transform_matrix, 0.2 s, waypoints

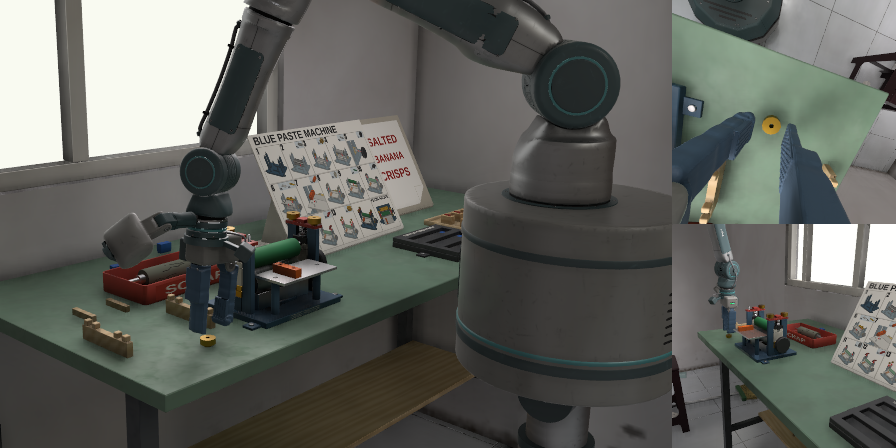R 486 321 41, 1 10 -99, 6 99 10, 37. Camera -431 1232 533, 57 -79 -24, -81 -59 2
matrix: -0.998 0.059 0.006 0.486 0.059 0.993 0.104 0.321 0.000 0.105 -0.995 0.041; gripper: 0.037

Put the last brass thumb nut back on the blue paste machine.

matrix: -0.999 0.054 0.009 0.485 0.054 0.993 0.108 0.320 -0.003 0.108 -0.994 0.021
